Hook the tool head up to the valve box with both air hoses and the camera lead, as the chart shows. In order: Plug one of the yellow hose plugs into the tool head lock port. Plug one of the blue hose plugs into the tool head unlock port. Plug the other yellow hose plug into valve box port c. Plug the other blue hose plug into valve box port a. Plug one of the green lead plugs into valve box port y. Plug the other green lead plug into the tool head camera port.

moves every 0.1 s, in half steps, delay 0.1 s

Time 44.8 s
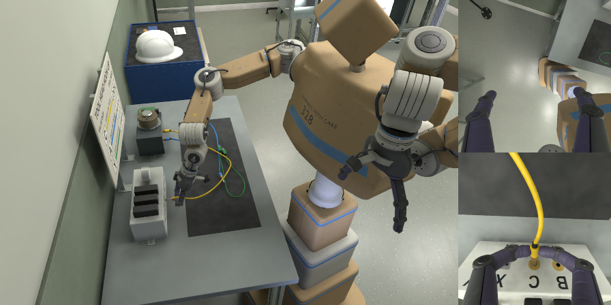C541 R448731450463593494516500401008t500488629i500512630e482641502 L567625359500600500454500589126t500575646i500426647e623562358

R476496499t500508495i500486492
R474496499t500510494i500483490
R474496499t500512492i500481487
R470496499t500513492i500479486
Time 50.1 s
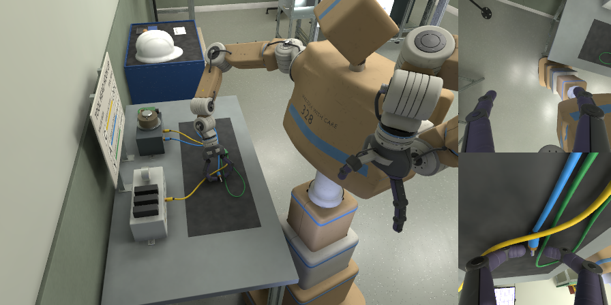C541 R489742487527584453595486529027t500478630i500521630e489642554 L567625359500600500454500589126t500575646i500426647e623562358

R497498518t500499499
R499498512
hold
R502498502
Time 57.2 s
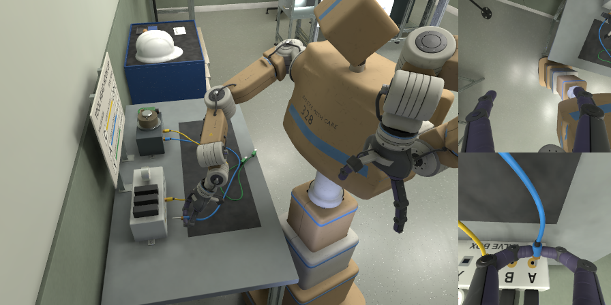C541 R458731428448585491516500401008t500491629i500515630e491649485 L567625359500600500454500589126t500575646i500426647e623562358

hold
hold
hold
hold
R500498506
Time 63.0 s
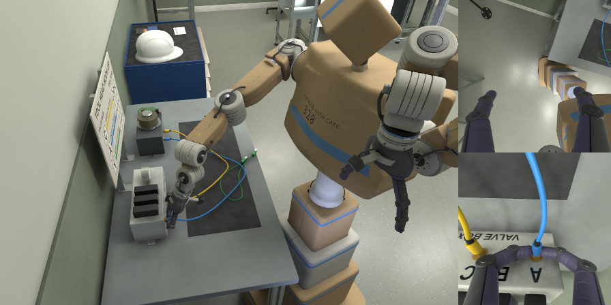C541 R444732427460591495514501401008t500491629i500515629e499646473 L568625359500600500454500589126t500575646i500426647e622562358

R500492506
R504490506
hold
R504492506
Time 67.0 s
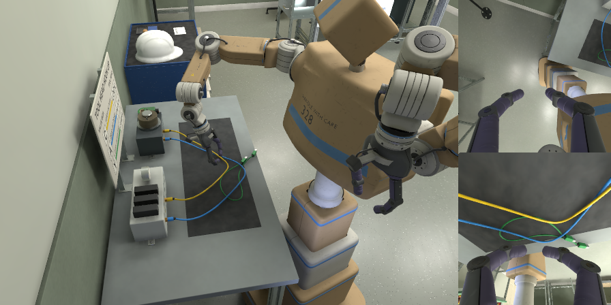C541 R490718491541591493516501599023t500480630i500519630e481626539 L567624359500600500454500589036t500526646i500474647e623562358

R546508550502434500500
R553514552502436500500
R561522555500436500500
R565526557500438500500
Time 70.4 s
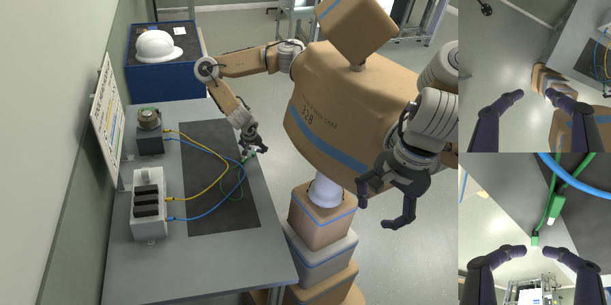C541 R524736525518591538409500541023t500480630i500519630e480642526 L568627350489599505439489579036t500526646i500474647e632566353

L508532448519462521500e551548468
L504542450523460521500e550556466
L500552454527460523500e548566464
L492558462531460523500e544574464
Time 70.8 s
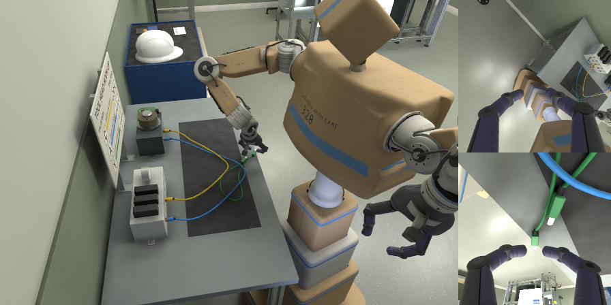C541 R525736524518591538409500541023t500480630i500519630e480642526 L569634339472595515423468556036t500526646i500474647e642576346

L483566475535460520500e536582460
L471574487539462518500e526588459
L458580500543464518500e516596459
L447580517545468516500e504598462
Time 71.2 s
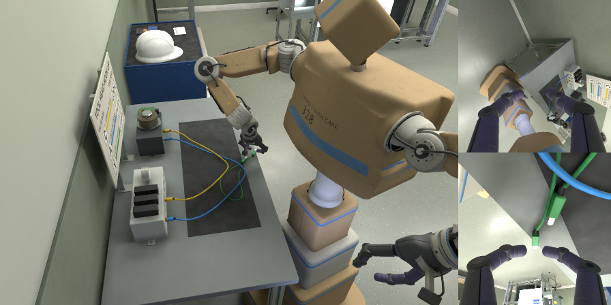C541 R525736524518591538409500541023t500480630i500519630e480641526 L564648333452583528418446520036t500526646i500474647e650594338

L436578537547472512500e490596462
L427574556549476510500e476600463
L419566570550480506500e460592466
L416560586550484502500
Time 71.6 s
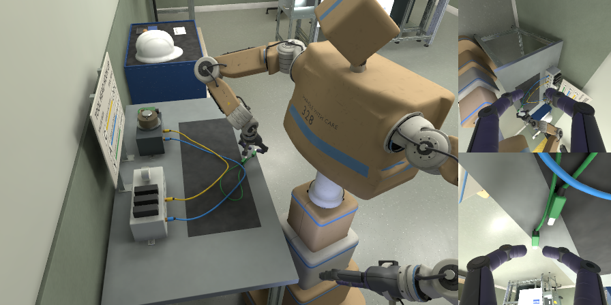C541 R525736524518591538409500541023t500480630i500519630e480642526 L551665339438566543423439483036t500526646i500474647e648615330

L421552598546486498500e441576475
L425542608544490494500e431558477
L429536617542494492500e421548482
L438534621539498488500e415542486
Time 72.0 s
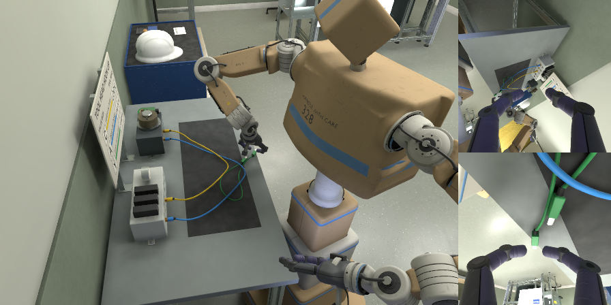C541 R524736524518591538409500541023t500480630i500519630e480641526 L533677359434549557425451456036t500526646i500474647e636631324

L453528614531500485500e415526490
L465526608527500483500e416520496
L475524601521500481500e418512500
L486522591517500481500e426500501
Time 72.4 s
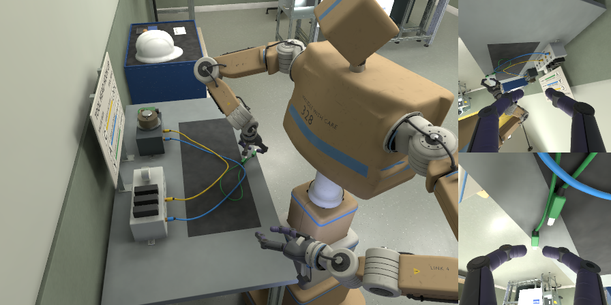C541 R524736524518591538409500541023t500480630i500519630e480642526 L522684383439540568421472446036t500526646i500474647e618637322

L494522576513500481500e434496503
L499522562509500482500e438494507
L502520552505502484500e446490507
L504518542503500486500e450488508
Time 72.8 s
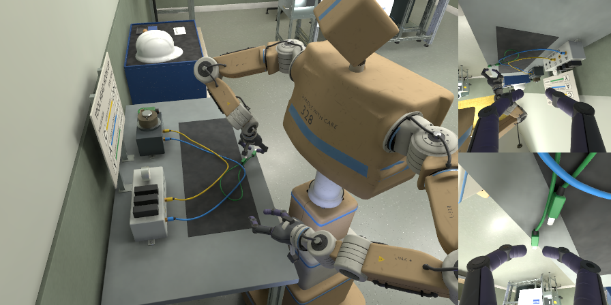C541 R524736524518591538409500541023t500480630i500519630e480642526 L520689400445541573418490444036t500526646i500474647e604637323

L506516532503500488500e460490508
L507512524502500490500e470488505
L507508516500500494500e478492505
L504504510500500496500e486494503
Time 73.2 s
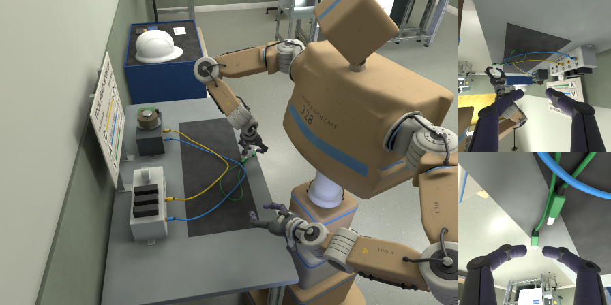C541 R524736524518591538409500541023t500480630i500519630e480642526 L521693407449544574417499444036t500526646i500474647e596635324

L502500504
hold
hold
R500508504
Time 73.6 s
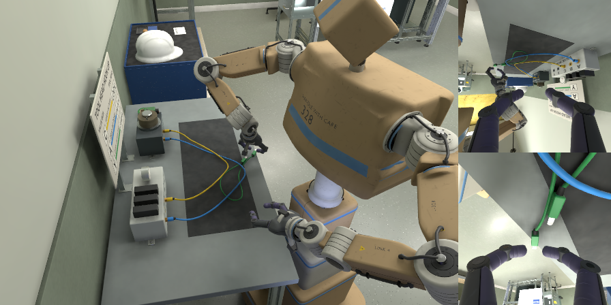C541 R524736524518591538409500541023t500480630i500519630e480642526 L521694408450545574417500444036t500526646i500474647e594634325

R500518506
R502524506
R502526502
R502520500500500502500
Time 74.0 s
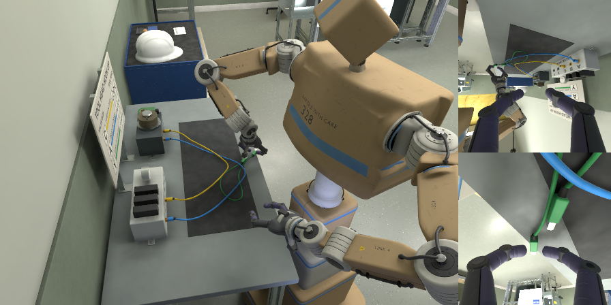C541 R524740525518591538409500541023t500480630i500519630e481644526 L521694408450545574417500444036t500526646i500474647e594634325

R502514502
R502508502
hold
R502500500
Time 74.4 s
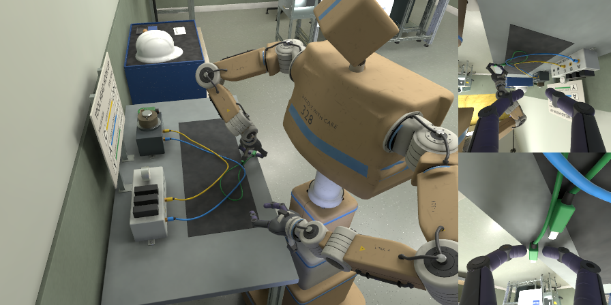C541 R524743525517591539409500541022t500480630i500519630e482647526 L521694408450545574417500444036t500526646i500474647e594634325

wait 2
Rt500504501i500496501
hold
Ri500495501
Rt500503500i500495500 L502498502
Ri500495500
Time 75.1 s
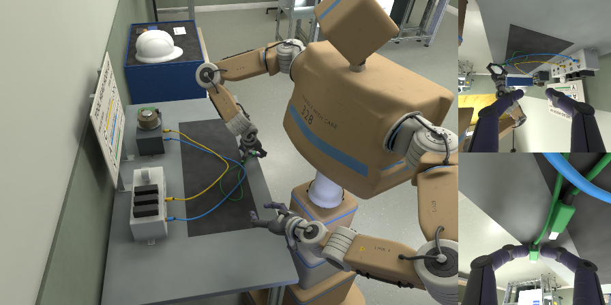C541 R524743525517591539409500541015t500484630i500515630e482647526 L521694408450545574417500444036t500526646i500474647e594634325

Rt500503500i500495500
Rt500501499i500496498
Rt500508495i500486491
Rt500514490i500478483
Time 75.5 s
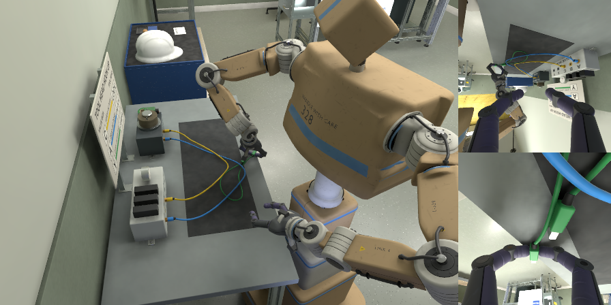C541 R524743525517591538409500541010t500486630i500512631e482647526 L521694408450545574417500444036t500526646i500474647e594634325

Ri500478484
Rt500512494i500481489
Rt500508496i500486493
R502492502t500507497i500488494
R502480502
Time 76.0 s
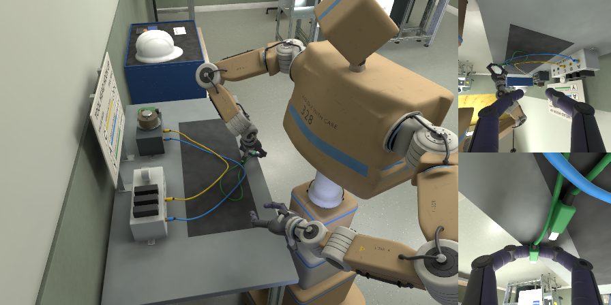C541 R524743525517591538409500541008t500487629i500511630e482647526 L521694408450545574417500444036t500526646i500474647e594634325

R500466492502510500500
R497452478504526498500
R496454460506546496500t500508495i500486492e490456506
R494468450506560494500t500510494i500484490e494464510
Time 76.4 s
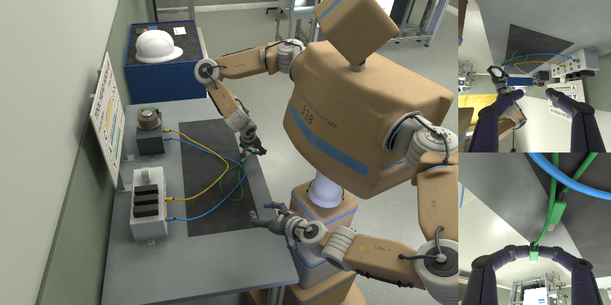C541 R524737523521590538413499549008t500487629i500511630e481642526 L521694408450545574417500444036t500526646i500474647e594634325

R491480444506568494500t500512493i500481488 L500500508
R491484442506570492500t500513492i500479486 L499502520
R489484444506570490500t500515490i500477483 L494504542
R487484445504572490500t500516489i500475481 L487508567
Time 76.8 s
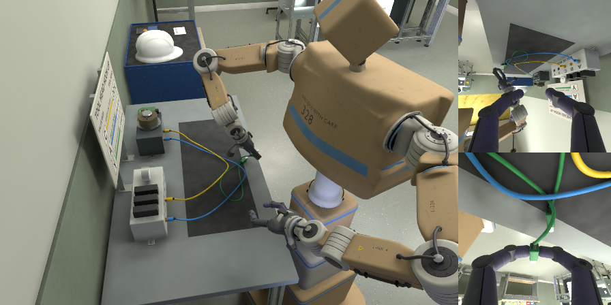C541 R523732511540587527445500583007t500487629i500511630e480637530 L521695409450545574417500444036t500526646i500474647e593635325

R479482447503570488500 L482514591
R472482453501570486500 L481518607498498500500e416538552
R462480458499568484500 L479518615e413538562
R456480462497568482500 L480518619e415542574
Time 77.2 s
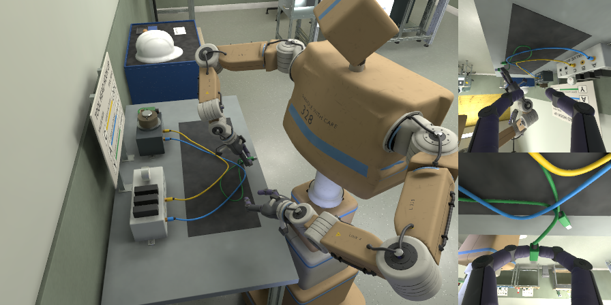C541 R518728499556582504494500600007t500487629i500511630e482636539 L517698427450545574417500444036t500526646i500474647e579641333

R450480464495568480500t500515491i500476483 L478520617e424546584
R448478464491568480500t500515490i500476482 L473524615e432544591
R448478464489568482500t500516489i500475481 L469528608e440540595
R452478466489566484500 L464532594e454534590
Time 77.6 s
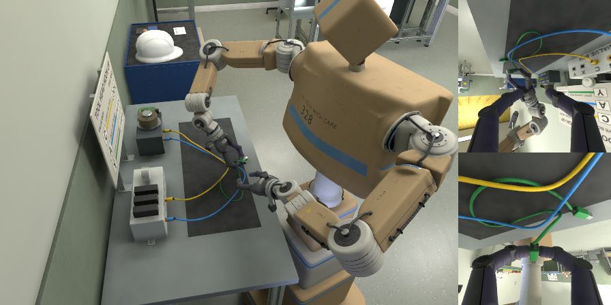C541 R508724490561573471543500590007t500487629i500511630e486637549 L511703452450546574417500444036t500526646i500474647e563651350

R460480468487558487500 L467530574
R471484475490544490500 L474524551
R481490481492530494500 L481518531
R489492486494520498500t500515490i500476482 L489510517
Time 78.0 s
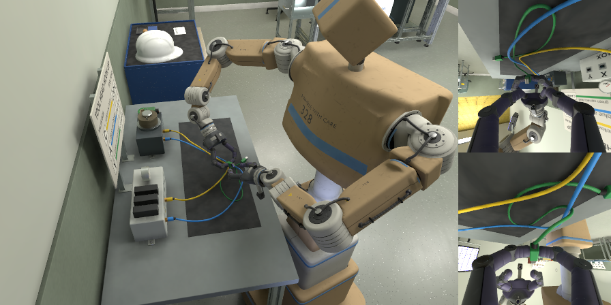C541 R498721483550564442576500565007t500487629i500511630e492639559 L504710469450546574417500444036t500526646i500474647e555657367

R496494492496512498500t500511493i500481487 L494506508
R498494496498508500500t500507496i500486492 L498502504
Ri500487492
R502498500500502500500 L502498500
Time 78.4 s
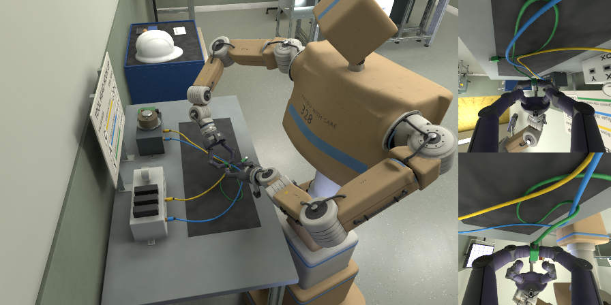C541 R496720481545562435582500557008t500487629i500511630e494639562 L502712472450546573417500444036t500526646i500474647e555659370

Rt500507496
hold
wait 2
R504496498
R506496498 L502496498
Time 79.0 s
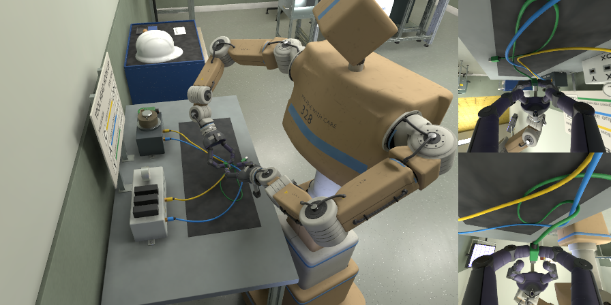C541 R495720481544562435583500556008t500487629i500511630e494639562 L502712472450546573417500444036t500526646i500474647e555659371

L502496496
hold
hold
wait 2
R502496500504496500500 L500500506t500494500i500505500
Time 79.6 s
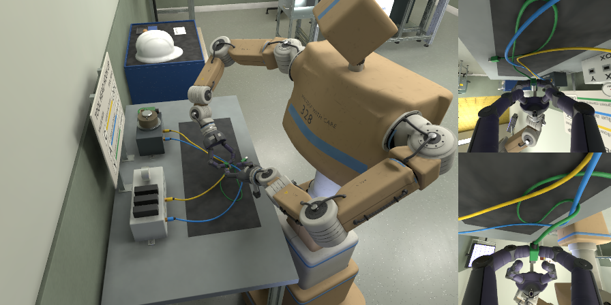C541 R496720481544562435583500556008t500487629i500511630e494639562 L501712472450546573417500444036t500526646i500474647e555659370

R502496500506492500500 L497504512
R502496500 L491508518t500494500i500505500
R502496500502498500500 L489510521t500494500i500505500
L491508520t500494500i500505500
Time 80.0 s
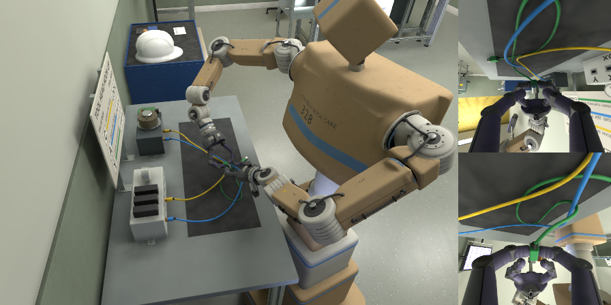C541 R496720481546563438581498559008t500487629i500511630e493639560 L500713474450546573417500444025t500520646i500478647e554660373

L495506514t500494500i500505500
L498502506t500494500i500505500
Lt500494500i500505500
L504496500t500494500i500505500
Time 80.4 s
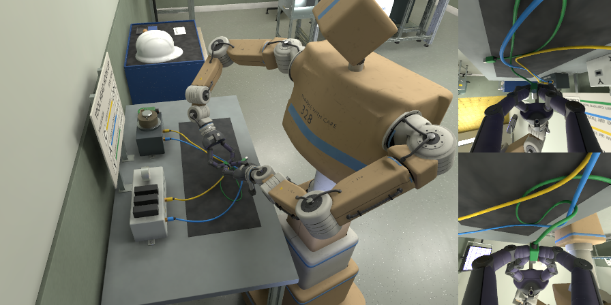C541 R496719482546563438581498559008t500487629i500511630e493639560 L498715477450546573417500444012t500513646i500484647e554661377

Lt500499500i500505500
Li500505500
Lt500492496i500509496
Li500507496
Lt500490497i500507497
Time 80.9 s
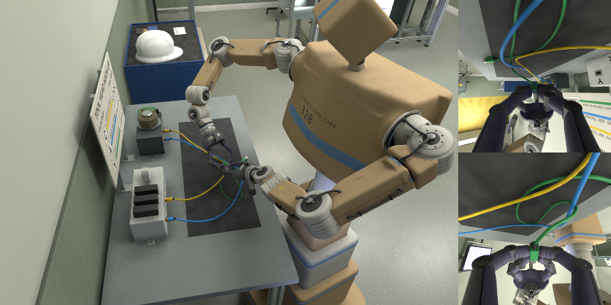C541 R496719482546563438581498559008t500487629i500511630e493639560 L498715477450546573418500443005t500511647i500489647e554661377

Lt500491497i500507497
Lt500491497i500509497
Rt500508495i500485490 Lt500491496i500511496
Rt500507496i500487492 Lt500490496i500513495
